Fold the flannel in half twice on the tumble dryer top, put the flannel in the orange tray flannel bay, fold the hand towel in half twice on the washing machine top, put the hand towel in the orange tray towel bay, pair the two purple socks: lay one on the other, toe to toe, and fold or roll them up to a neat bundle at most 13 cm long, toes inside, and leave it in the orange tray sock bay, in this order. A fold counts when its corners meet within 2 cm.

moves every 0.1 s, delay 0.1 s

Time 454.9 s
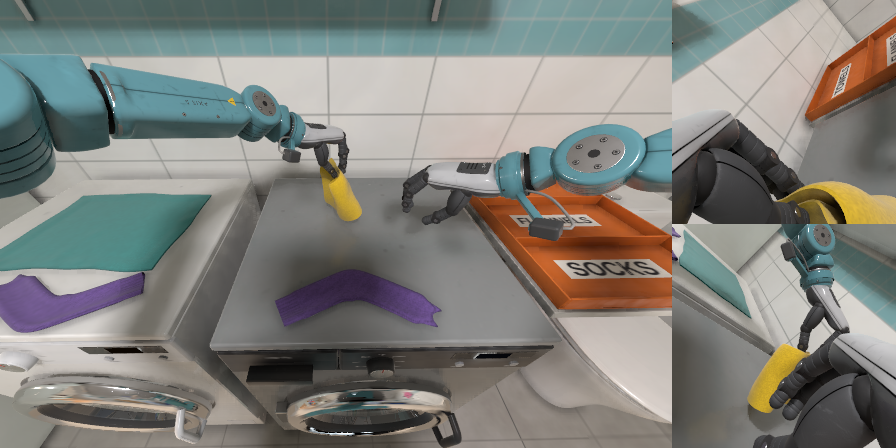C540 R538564335474592528422463551026t515526624i521567625m504568625e615504261 L501561374530593522426537444005t512468625i522450626m507447626e427512294 E500540

hold
hold
hold
hold
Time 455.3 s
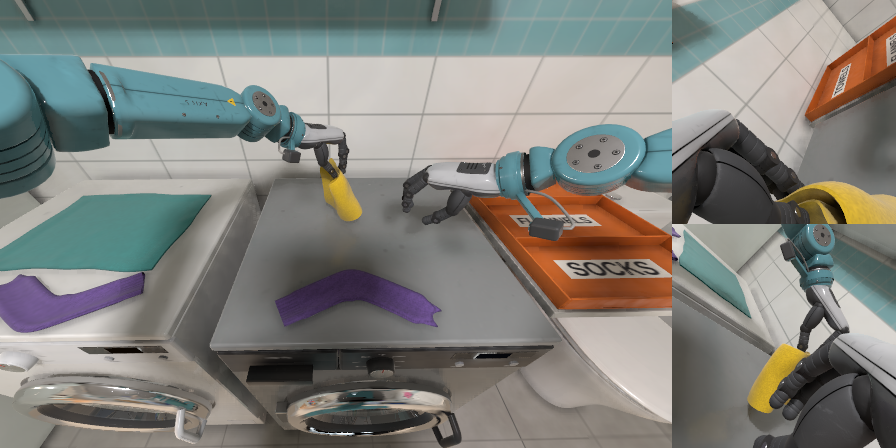C540 R538564335474592528423463551026t515526624i521567625m504568625e615504261 L501561374530593522426537444005t512468625i522450626m507447626e427512294 E500540

hold
hold
hold
hold
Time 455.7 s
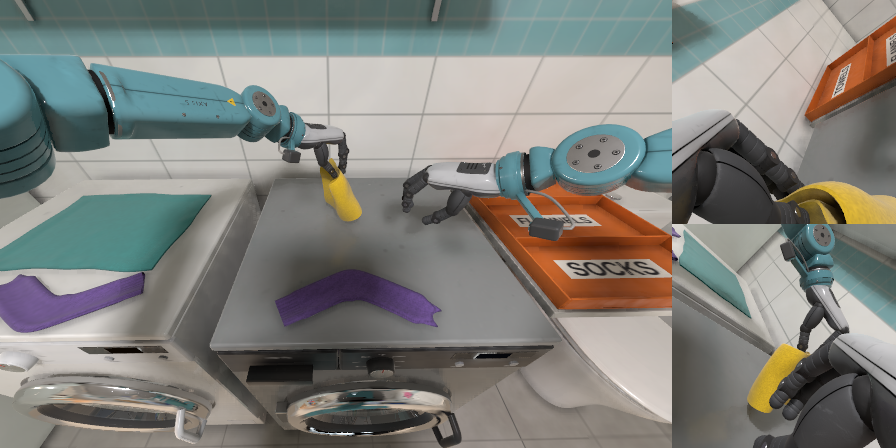C540 R538564335474592528423463551026t515526624i521567625m504568625e615504261 L501561374530593522426537444005t512468625i522450626m507447626e427512294 E500540

hold
hold
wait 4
L500503500
L499507499
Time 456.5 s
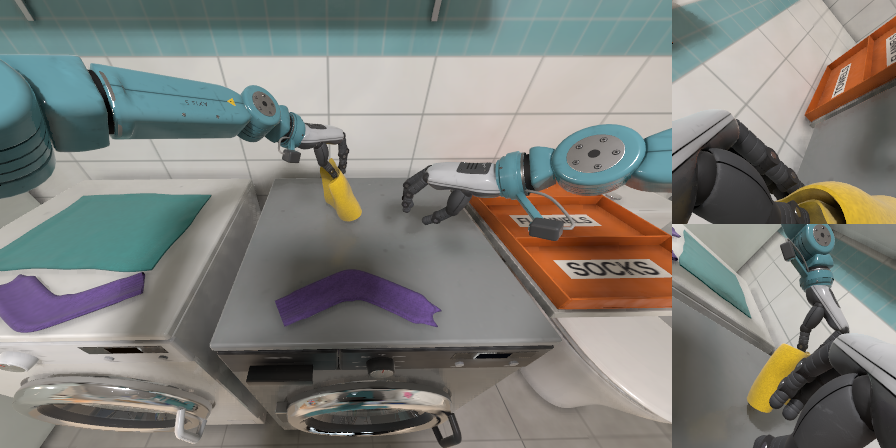C540 R538564335474592528423463551026t515526624i521567625m504568625e615504261 L501561374530593522426537444005t512468625i522450626m507447626e427512295 E500540

L496512497
L492513495
L488511491
L485507488
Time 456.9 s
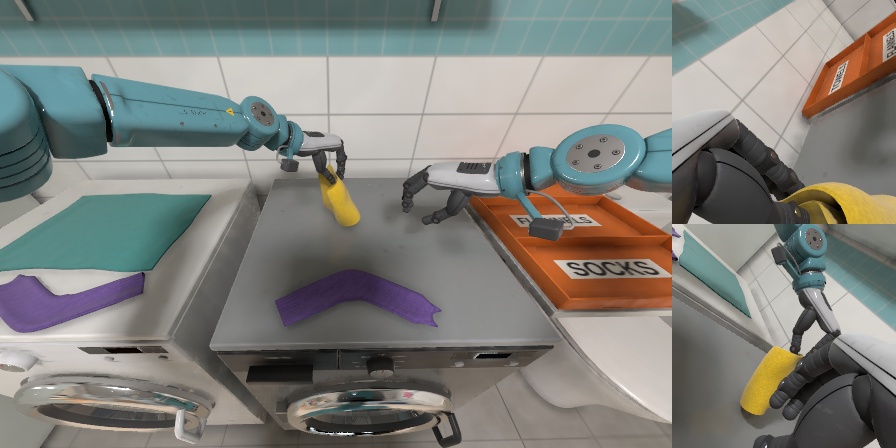C540 R538564335474592528423463551026t515526624i521567625m504568625e615504261 L498566373530593522426537444005t512468625i522450626m507447626e423513294 E500540

L483504487
L482504487
L482505487501500500500
L482506487501500499500
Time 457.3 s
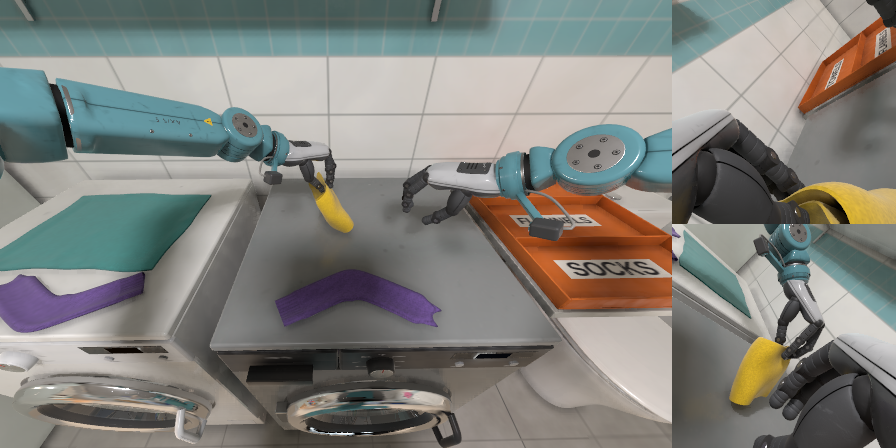C540 R538564335474592528423463551026t515526624i521567625m504568625e615504261 L491568367530593523426537445005t512468625i522450626m507447626e414512291 E500540

L482506487501500498500
L482506487501501498500
L483506488
L486506490501500499500
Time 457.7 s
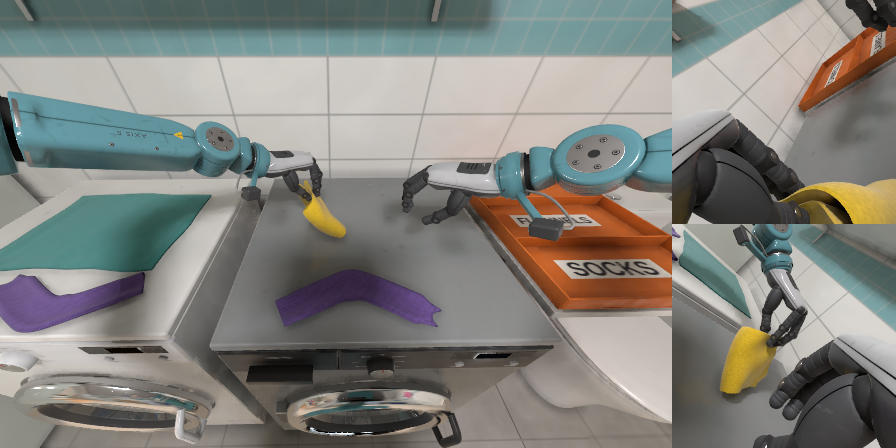C540 R538564335474592528423463551026t515526624i521567625m504568625e615505261 L484571362532591525426541446005t512468625i522450626m507447626e404514287 E500540

L490504492
L493503494
hold
hold
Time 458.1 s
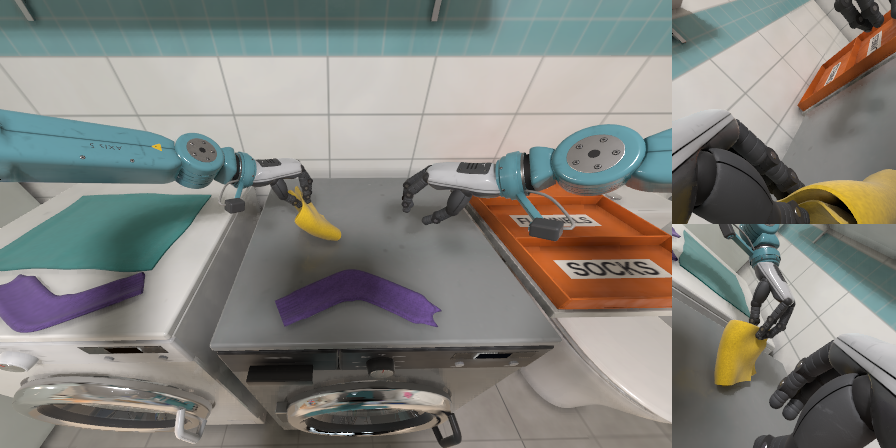C540 R538564335474592528423463551026t515526624i521567625m504568625e615504261 L480572359533591525427542446005t512468625i522450626m507447626e400514285 E500540

L500500500
hold
hold
L497501498501500499500
L494503496501500498500
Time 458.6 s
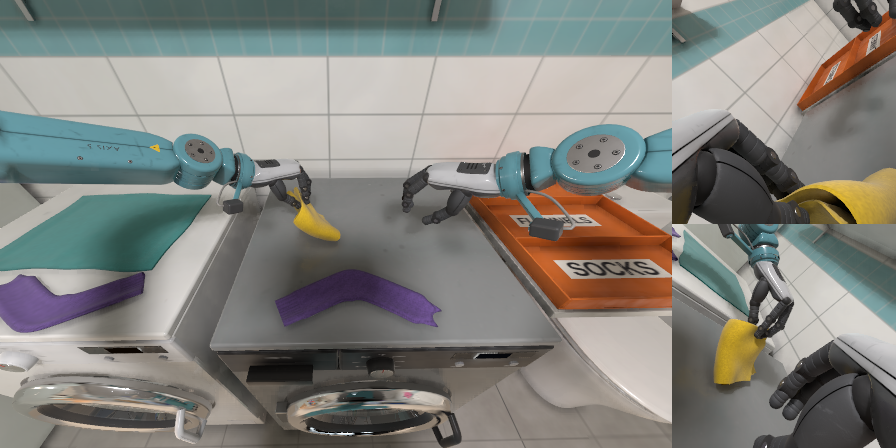C540 R538564335474592528423463551026t515526624i521567625m504568625e615504261 L479572358533591526427542446005t512468625i522450626m507447626e399515285 E500540

L489505492502500497500
L486507490503500496500
L483508487503500495500
L482510486503500495500
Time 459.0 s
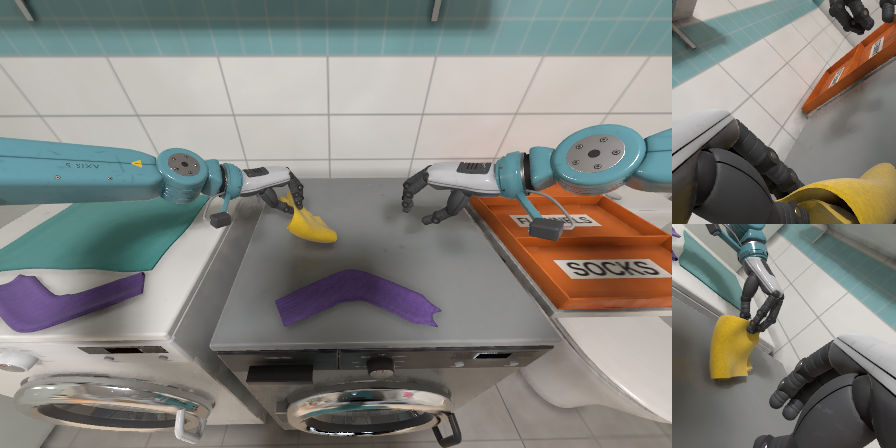C540 R538564335474592528423463551026t515526624i521567625m504568625e615504261 L474575354538588529430548448005t512468625i522449626m507447627e390521281 E500540

L482512486503501495500t507461482
L482513487503501495500
L482513487503500495500
L482512487503500495500
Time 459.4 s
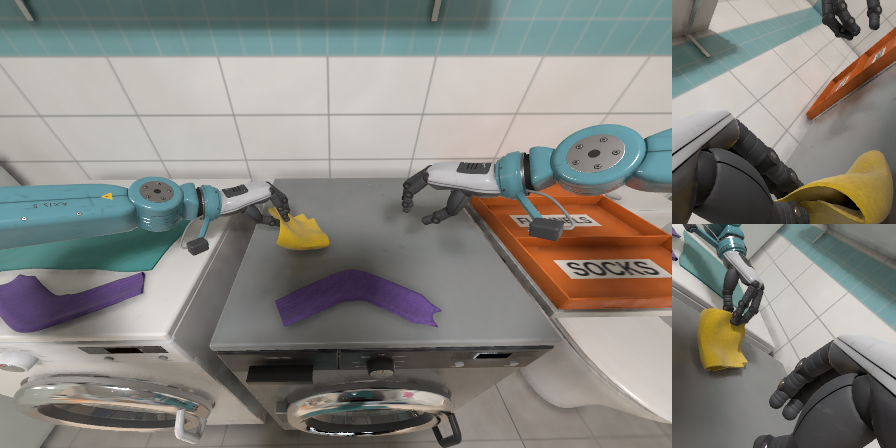C540 R538564335474592528423463551026t515526624i521567625m504568625e615504261 L466580349545583533433556450005t512468625i522449626m508447627e380534273 E500540

L482512487503500495500
L482512487503500496500
L481511486503500496500
L481510485503500496500
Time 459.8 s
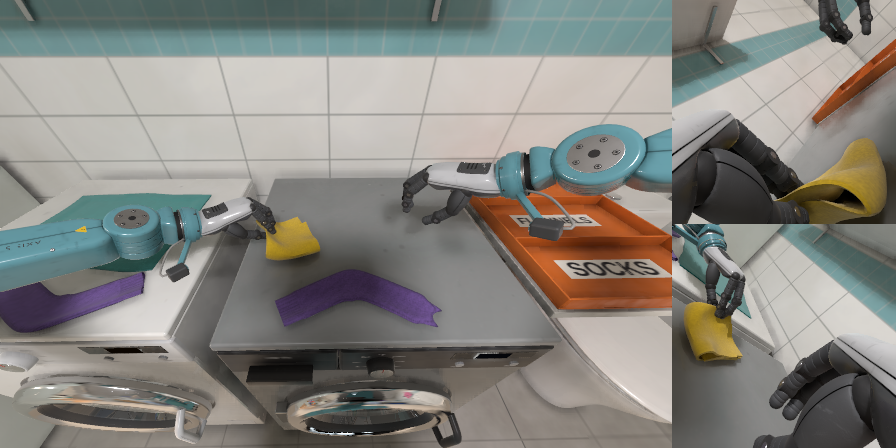C540 R538564335474592528423463551026t515526624i521567625m504568625e615504261 L459585343550579537437562453005t512467625i522449626m508447627e373546263 E500540

L480510485503500497500
L482509486502501498500
L484508487501500498500
L485506489501500498500
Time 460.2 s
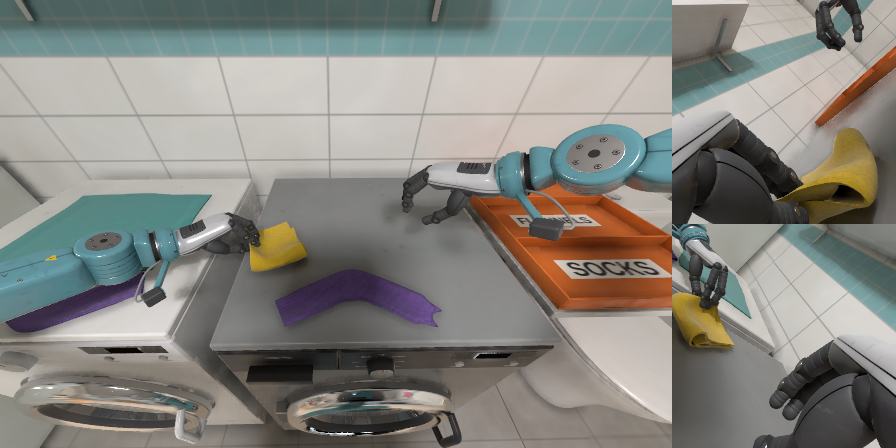C540 R538564335474592528423463551026t515526624i521567625m504568625e615504261 L451588337552576539439565455005t512467625i522449626m508447627e369553253 E500540

L488505492501500498500
L492503495
L497502497
hold
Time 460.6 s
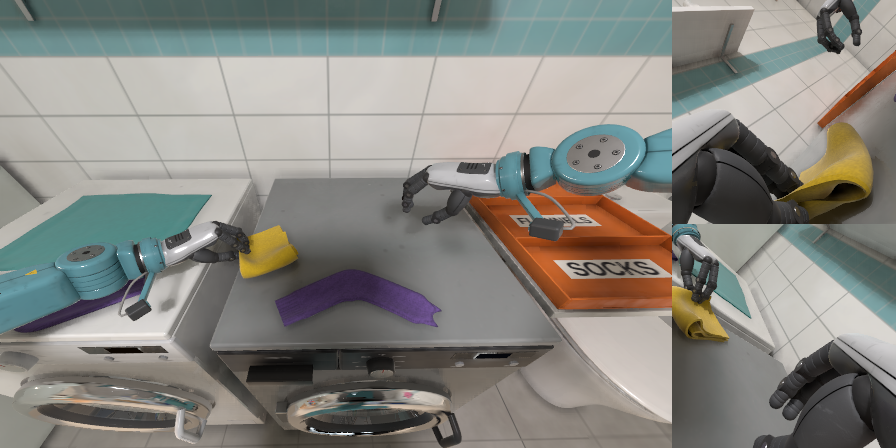C540 R538564335474592528423463551026t515526624i521567625m504568625e615504261 L447590335554574540440567455005t512467625i522449626m508447627e368555249 E500540

hold
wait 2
R497500501500498502500t500494500i500506500m500505500 L498500502501503500500
R493500502500496503500t500492500i500508500m500508500 L497500504501506500500
R489502503501494505500m500507500 L496500507500509500500
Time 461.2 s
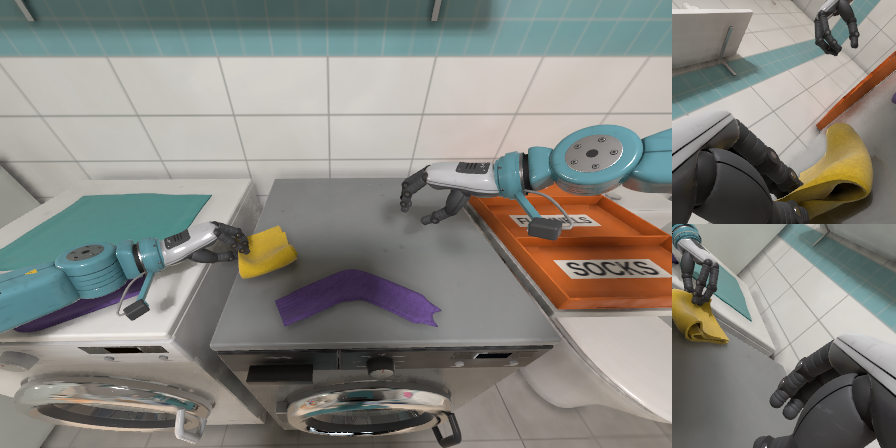C540 R536564335471592527422461549034t515522624i521571625m504572625e616507262 L447590335555574538439567458005t513467625i522449626m508447627e368555250 E500540

R484502503501492507500 L494500509499511500500
R479503503501490509500 L493500511499513501500
R476504503501490510500 L494500512500515501500
R475505503502490510500 L496500511500515501500
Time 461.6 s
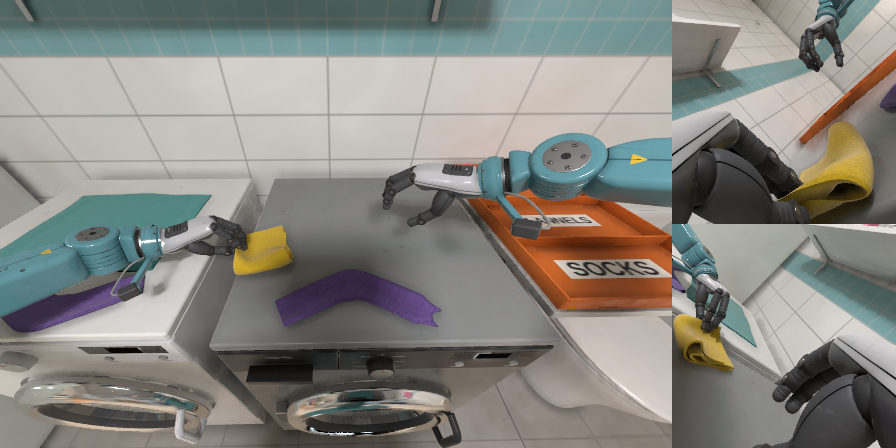C540 R527565336457587523421451538041t515519624i521575625m504575625e617520269 L444590339561575527431566470005t513467625i522449626m508447627e372556258 E500540

R475506503502491509500 L498500510500513501500
R475507502502492508500 L499500509500512501500
R474507501502493508500 L500500509500511501500
R475508501501493507500 L501500509500510501500
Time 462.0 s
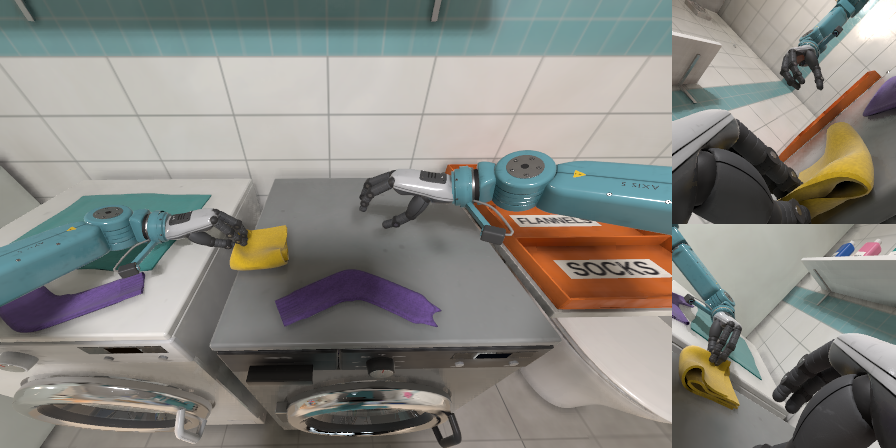C540 R516567337444581519424441527041t515518624i521575625m504575625e614533276 L444589343564575515426566483005t514467625i522448626m508447627e378558267 E500540

R475509501501494506500 L501501509500510500500
R475510500502494506500 L501500508500509500500
R475510499502494506500 L501500507500508501500
R476510499501495506500 L500500507500508501500
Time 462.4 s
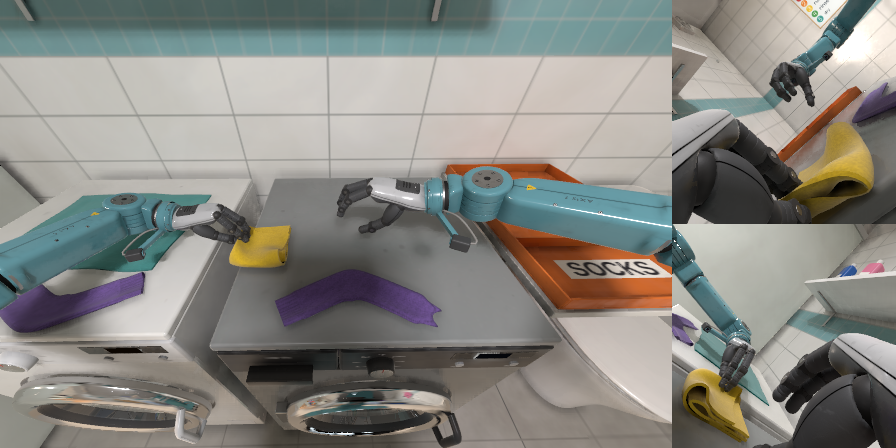C540 R505571337436575515427434518041t515518624i521575625m504575625e608543283 L444589346565576507425565493005t515467625i522448626m507447627e385558276 E500540

R476510498501496505500 L500501507500508501500
R478509499501496504500 L501501507500507501500
R481507499501496504500 L501500505500506500500
R486506499501497503500 L500500504500505500500
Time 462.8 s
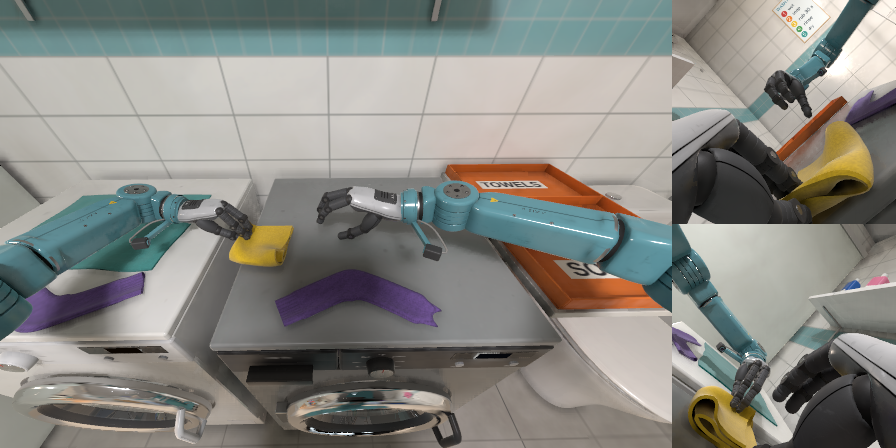C540 R496574337430571512430429513041t515518624i521575625m504575625e602551287 L444590348565576500424565501005t515467625i522448626m507447627e393558283 E500540

R491504500501498502500 L500500503
R495501500
hold
L500501500500501500500
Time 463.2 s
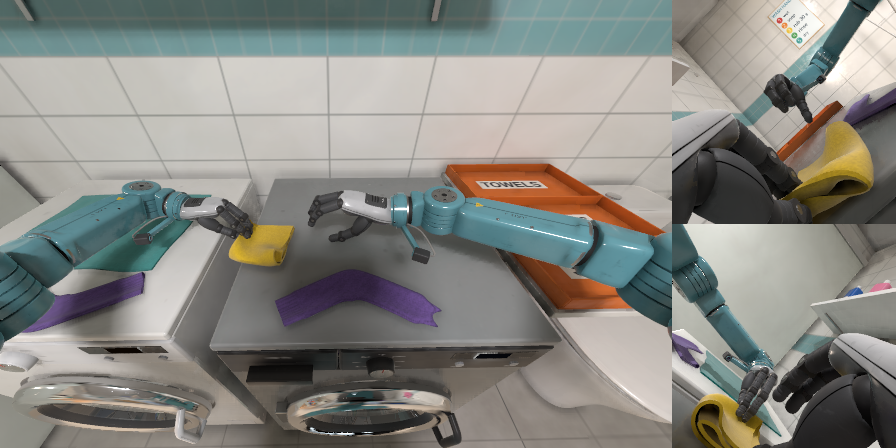C540 R493575337429569511432428511041t515518624i521575625m504575625e600553288 L445590349565576498424565503005t515467625i522448626m507447627e395558285 E500540

hold
hold
hold
R496502498t500504500i500497500m500497500
R492505496t500506500i500495500m500495500
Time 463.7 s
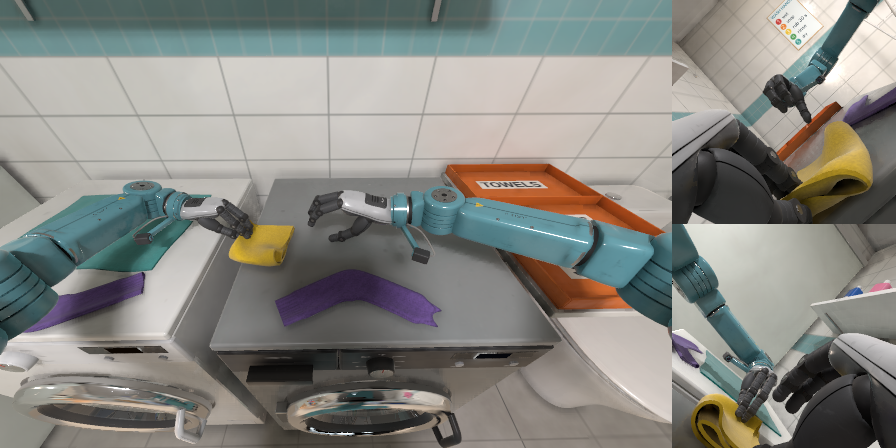C540 R493575337429569512432428511041t515519624i521575625m504575625e600553288 L444590349565576497424565504005t515467625i522448626m507447627e396558286 E500540

R487509495500499501500i500495500m500495500
R483512494t500505500i500495500m500495500
R481514494500499501500t500503499m500498499
R480512494501498502500t501512497i500492498m500496498
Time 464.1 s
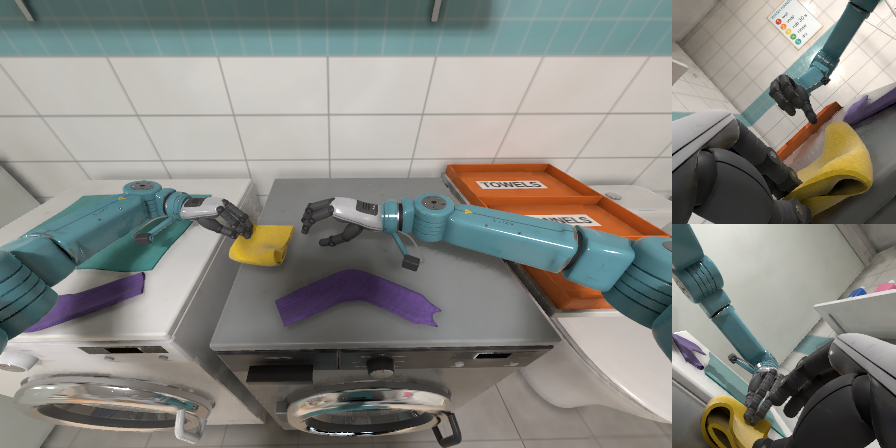C540 R487579334428569511432427510029t515525624i521569625m504569625e596558290 L444590349565576497424565504005t515467625i522448626m507447627e396558286 E500540

R479510495t500501500i500498500m500499500
R477509496500499501500t500507499i500495499m500497500
R476507498t499495502i500503501m500500501
R477506499
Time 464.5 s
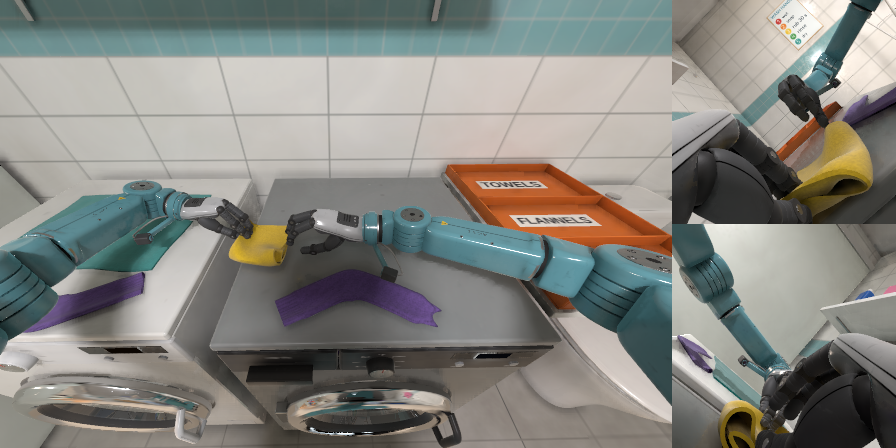C540 R477584332427567509433426509019t515531623i521564625m504567625e588562292 L444590349565576497424565504005t515467625i522448626m507447627e396558286 E500540

R482503499
R488501500t500498500
R494500500
hold
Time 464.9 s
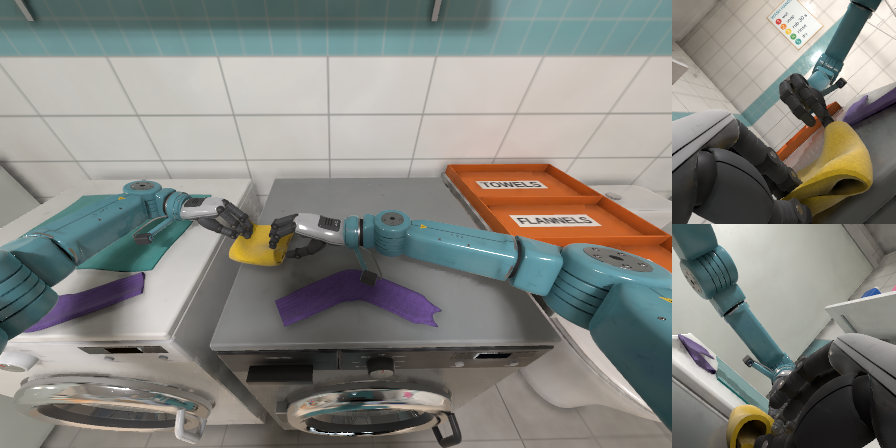C540 R471585332427567509433426509025t515527624i521567625m504567625e584563294 L444590349565576497424565504005t515467625i522448626m507447627e396558286 E500540

hold
hold
R499501500
R497501500
R493501500
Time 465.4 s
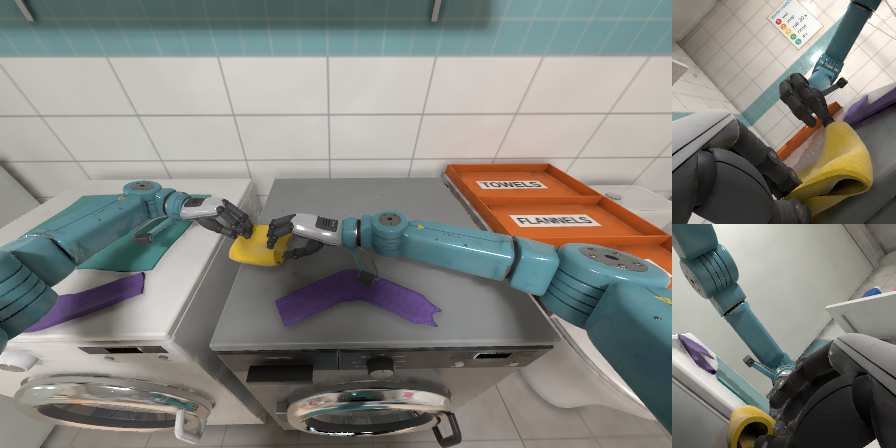C540 R470585332427567509433426509025t515527624i521567625m504567625e583563294 L444590349565576497424565504005t515467625i522448626m507447627e396558286 E500540

R491500500
R489500500
R488501501
R488501503
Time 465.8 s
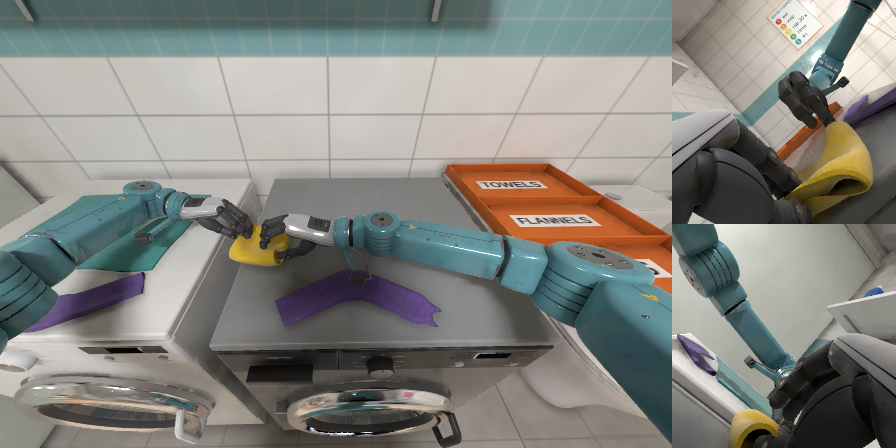C540 R465585332427567509433426509025t515526624i521567625m504567625e579563295 L444590349565576497424565504005t515467625i522448626m507447627e396558286 E500540

R489499504
R492498507
R495499509
R498499512
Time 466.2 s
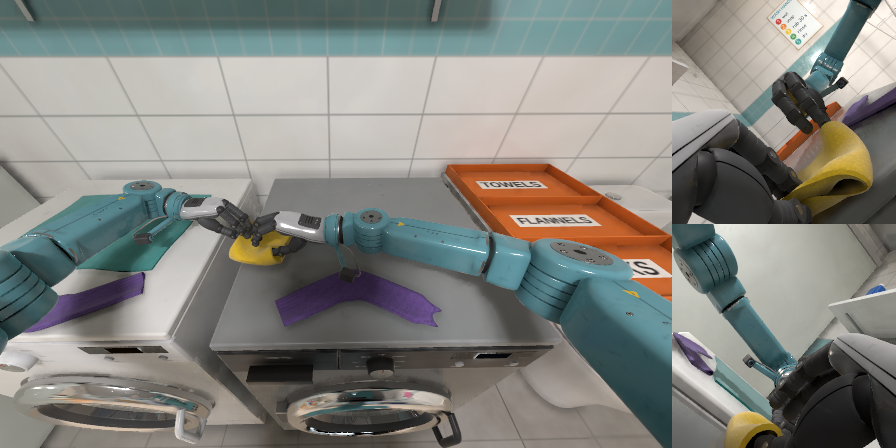C540 R462585335427567509433426509025t515526624i521567625m504567625e575563296 L444590349565576497424565504005t515467625i522448626m507447627e396558286 E500540

R500499512
R501499513
R502499513
R501499513
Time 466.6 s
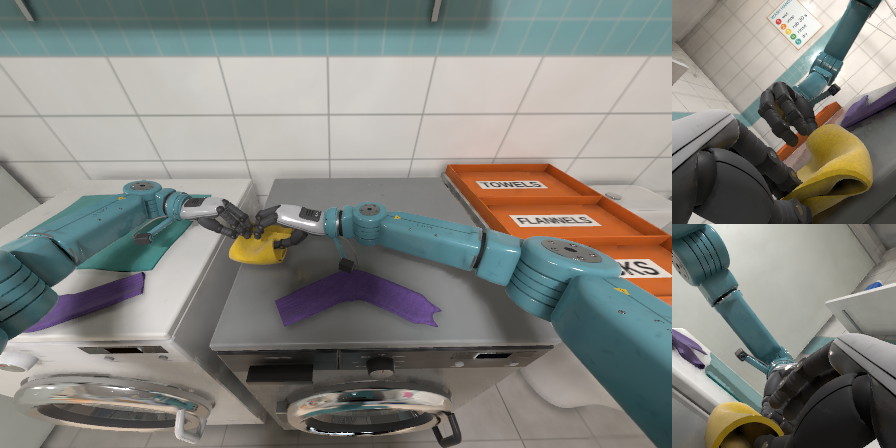C540 R462585340427567509433426509025t515526624i521567625m504567625e572562297 L444590349565576497424565504005t515467625i522448626m507447627e396558286 E500540

R501499514
R501500514
R501500513
R501500512
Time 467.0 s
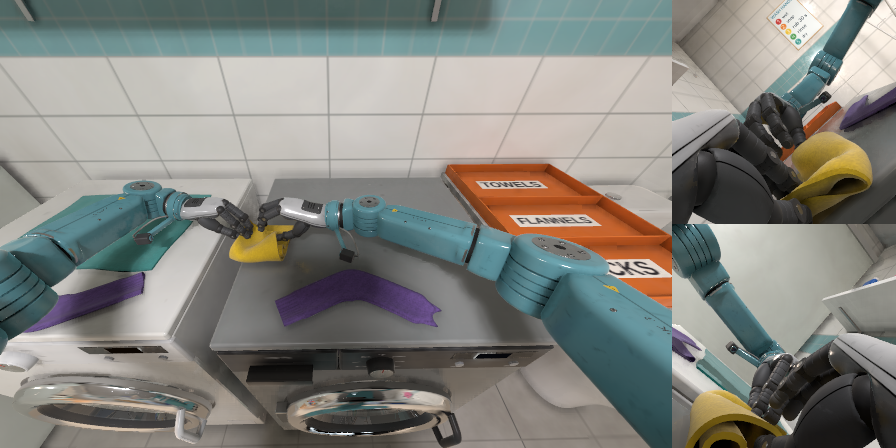C540 R463585346427567509433426509025t515527624i521567625m504567625e569562298 L444590349565576497424565504005t515467625i522448626m507447627e396558286 E500540

R501499510
R501499507
R501500505
hold
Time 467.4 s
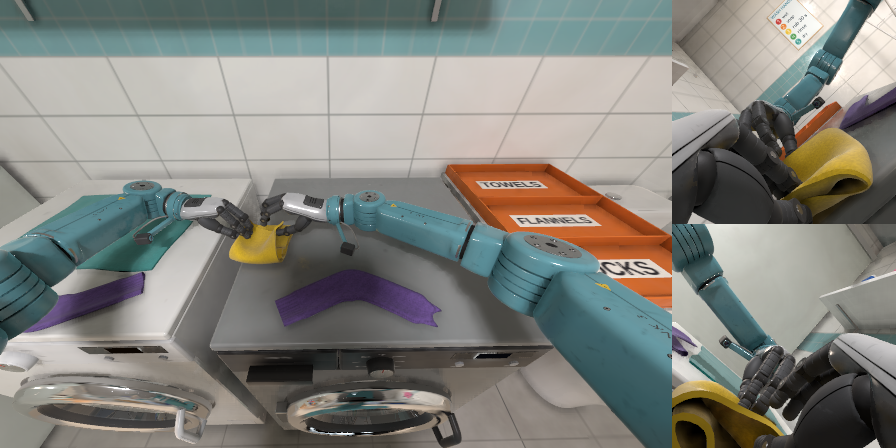C540 R463584349427567509433426509025t515527624i521567625m504567625e566561298 L444590349565576497424565504005t515468625i522448626m507447627e396558286 E500540

R500500501
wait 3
R502502501500500501500t500505500i500495500m500495500
R503504502
R505506502i500495500
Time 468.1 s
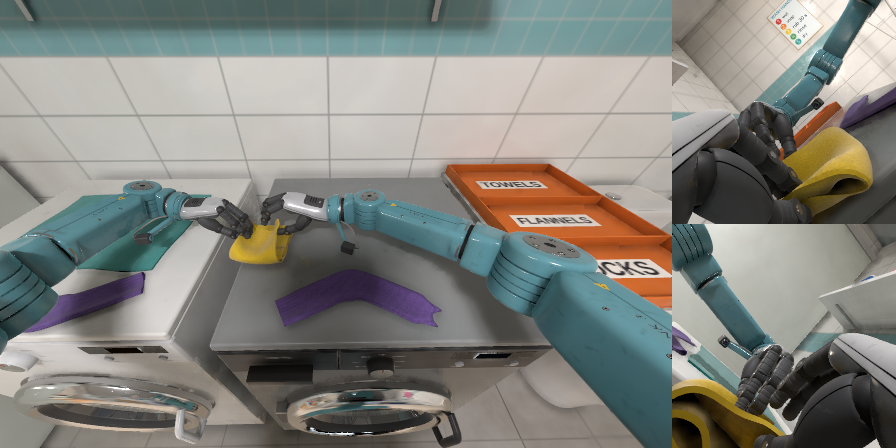C540 R463585350426567510434425509021t515528624i521565625m504565625e566562298 L444590349565576497424565504005t515467625i522448626m507447627e396558286 E500540

R504505501t500504500i500495500m500495500
R503503501t500504500i500495500m500495500
Rt500504500i500495500m500495500
Rt500504500i500494500m500495500
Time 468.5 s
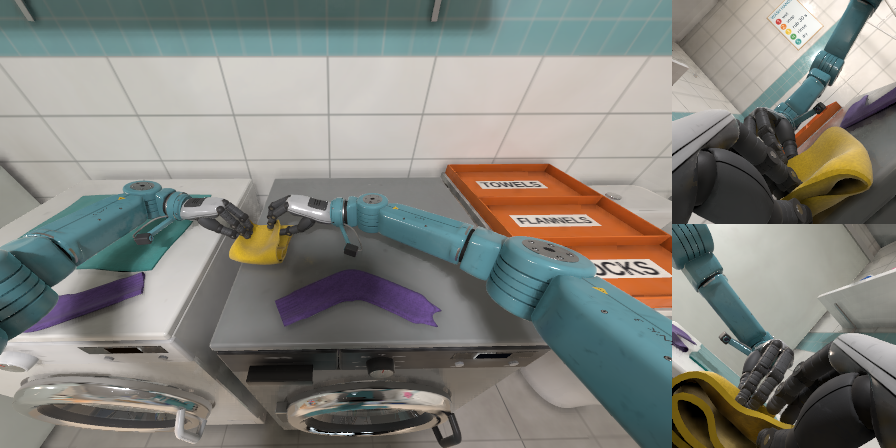C540 R465586350426567509434425509010t515534624i521559626m504559625e567563297 L444590349565576497424565504005t515467625i522448626m507447627e396558286 E500540

Rt500504500i500495500m500495500
Rt500504500i500494500m500495500
Rt500504500i500494499m500495500
Rt500505500i500493499m500495500
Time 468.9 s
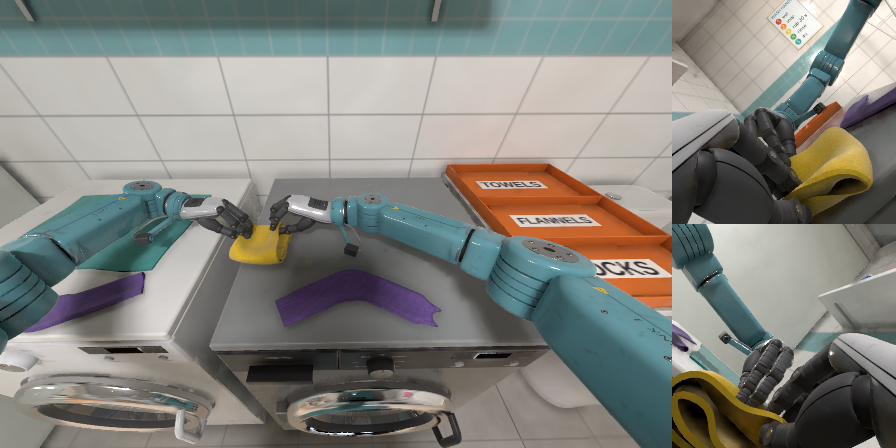C540 R465586350426567509434425509001t515537625i521554626m504553625e567563297 L444590349565576497424565504005t515467625i522448626m507447627e396558286 E500540

Rt500506500m500495500
Rt500504499i500496499m500499499
Rt501517494i498488496m501494497
Rt503529487i497480491m501490494
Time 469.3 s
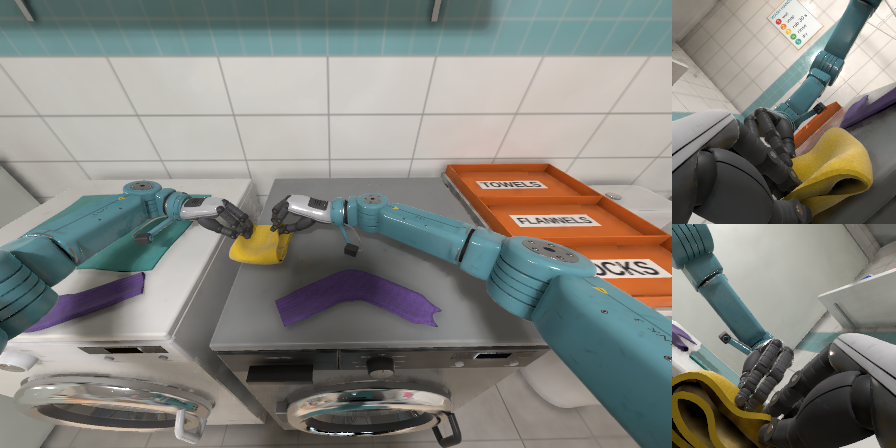C540 R465586350426567509434425509000t515538625i521551626m504550625e567563297 L444590349565576497424565504005t515467625i522448626m507447627e396558286 E500540

R501500501t504537481i497475487m501487493
R502500503
R503500505
R504501506
R505501505
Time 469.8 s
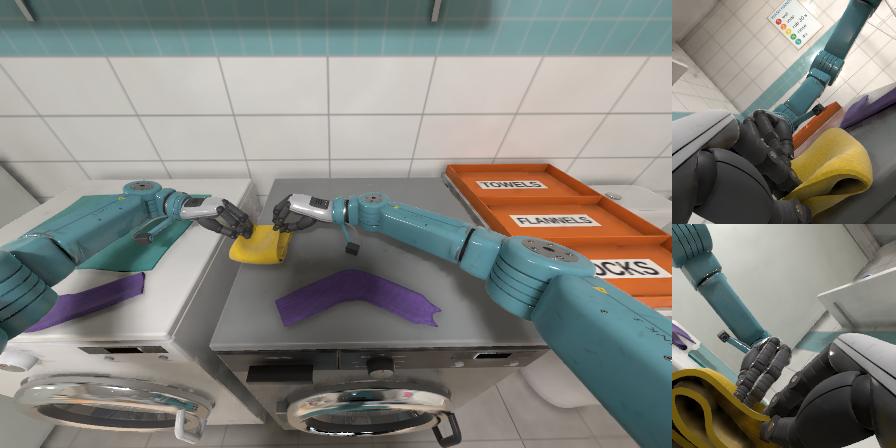C540 R466586352426567509434425509000t516539625i521550626m507549625e566563298 L444590349565576497424565504005t515468625i522448626m507447627e396558286 E500540

R505502505500500499500
R505503505
R504504504
R504504503 L500500500
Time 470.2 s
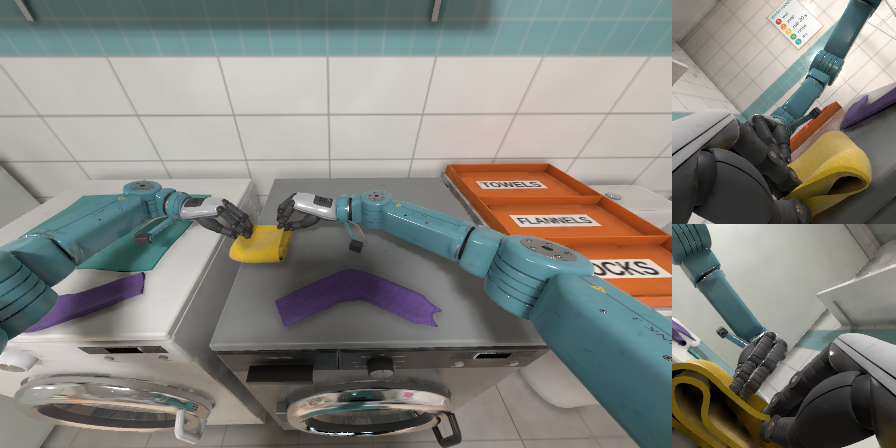C540 R468587354427567509433426508000t516539625i521550626m507549625e565563298 L445590349565576498424565504005t515467625i522448626m507447627e396558286 E500540

R503504502
hold
L500500500
hold
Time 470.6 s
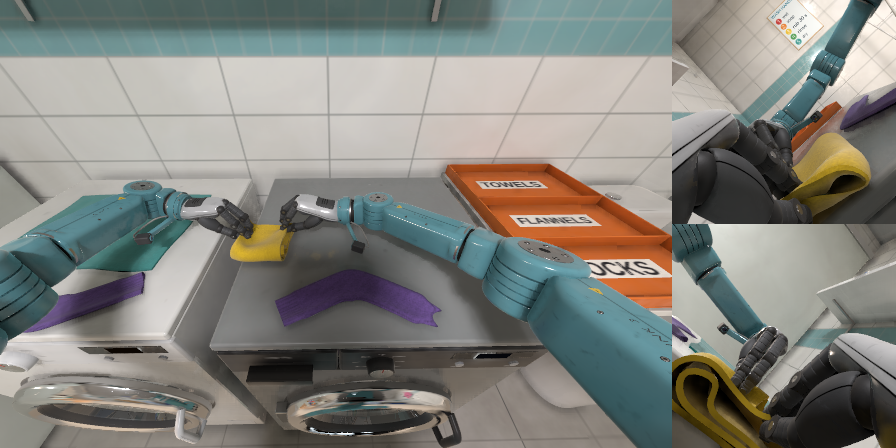C540 R469589354426567509433426509000t516539625i521550626m507549625e565564297 L445590349565576498424565504005t515467625i522448626m507447627e396558286 E500540

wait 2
R501499501t503531485i497480490m498490494
R501497501t501514493i499494496m498500497
R502496502t499494499i500511500m498512500
R502496503t499487500i499516500m501518501
